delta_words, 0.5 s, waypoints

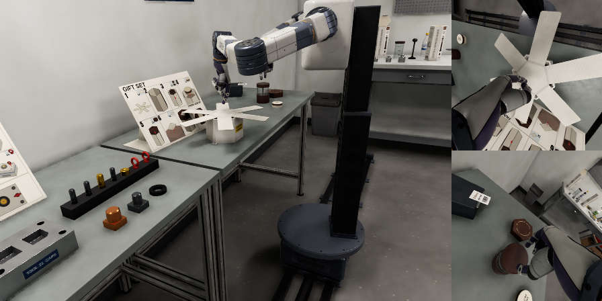R 214 348 1978, -1 100 0, 48 0 88, 27, tips 15 18 125, 15 76 125, 6 44 74, -10 40 66, -21 39 59. L -72 301 1355, -64 75 -16, -62 -63 -46, 0, tips 34 -80 94, 29 -112 121, 5 -40 66, -10 -37 65, -23 -36 62. Base. Camera 1327, -2 39 92, 100 5 0

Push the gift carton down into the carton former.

R open 1t500500500i501501500m500500500r500500499l500500499 L left 2 down 23 near 2t498502500i500502501m500500498r500499494l501499493 B500500500
